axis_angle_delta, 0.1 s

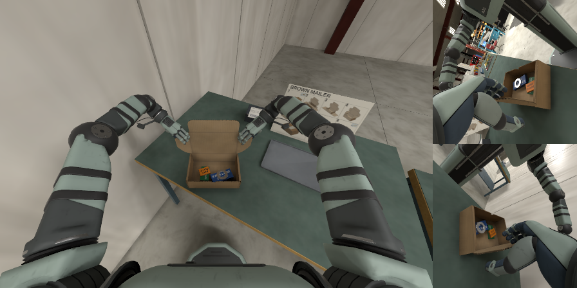R 585 -147 1048, 6 26 -96, -62 77 17, 60, tips 13 3 104, 17 76 105, 3 76 105, -11 76 102. L 586 173 1050, 9 -26 -96, 62 77 -15, 60, tips 13 -3 104, 18 -75 105, 4 -76 105, -11 -76 102. Base. Head 0 50. Camera 136 1 1557, 64 0 -77, 0 -100 0

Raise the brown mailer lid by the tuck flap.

right position: -0.2 1.8 -0.1; rotation: 0.00 -0.50 -0.87 2.9; thumb: 0.0 0.0 0.0; index: 0.0 0.0 0.0; middle: 0.0 -0.1 0.0; ring: 0.0 0.0 0.0
left position: -0.2 -1.8 -0.1; rotation: 0.00 -0.21 0.98 2.0; gripper: 6.0; thumb: 0.0 0.0 0.0; index: 0.0 0.0 0.0; middle: 0.0 0.0 0.0; ring: 0.0 0.0 0.0
base: 0.0 0.0 0.0
head: -0.1 -0.1
